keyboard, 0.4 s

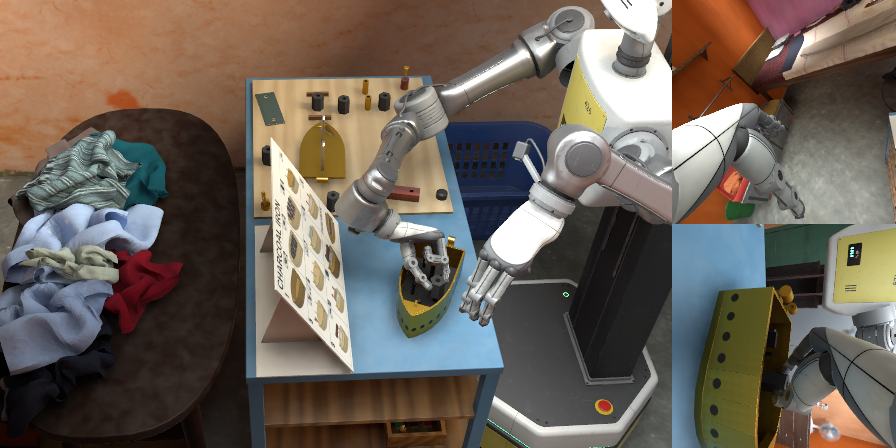R 255 1369 1207, 38 65 -66, 88 -4 48, 13, tips 15 29 134, 16 69 135, 7 49 68, -11 47 60. L 272 979 854, 0 100 0, 72 0 70, 104, tips 9 10 133, 25 -112 135, 7 -113 135, -11 -113 131. Base. Camera 1446, 2 71 71, 100 -3 0

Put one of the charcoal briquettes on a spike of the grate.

R> f20 x13
